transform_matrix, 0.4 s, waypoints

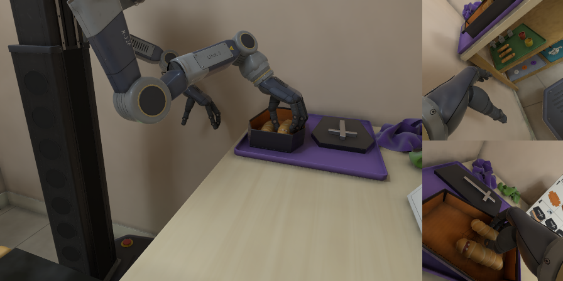R 490 65 842, 10 -2 -99, 98 -17 10, 28, tips 16 24 124, 21 67 126, 4 68 125, -13 65 120, -27 64 109. L 209 260 762, 0 0 -100, -100 9 0, 96, tips 15 12 123, 21 -106 124, 4 -106 125, -13 -107 122, -28 -104 102. Base. Camera 423 -705 1102, -16 91 -38, 98 18 2
right matrix: 0.173 0.980 0.100 0.490 0.985 -0.172 -0.016 0.065 0.002 0.102 -0.995 0.842; gripper: 0.028; thumb: 0.016 0.024 0.124; index: 0.021 0.067 0.126; middle: 0.004 0.068 0.125; ring: -0.013 0.065 0.120; little: -0.027 0.064 0.109
left matrix: -0.085 -0.996 -0.004 0.209 -0.996 0.085 0.000 0.260 0.000 0.003 -1.000 0.762; gripper: 0.096; thumb: 0.015 0.012 0.123; index: 0.021 -0.106 0.124; middle: 0.004 -0.106 0.125; ring: -0.013 -0.107 0.122; little: -0.028 -0.104 0.102
base: 0.000 0.000 0.000

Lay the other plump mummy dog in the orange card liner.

right matrix: 0.173 0.980 0.100 0.490 0.985 -0.172 -0.017 0.065 0.001 0.101 -0.995 0.837; gripper: 0.013; thumb: 0.016 0.035 0.122; index: 0.020 0.060 0.124; middle: 0.004 0.065 0.124; ring: -0.012 0.063 0.120
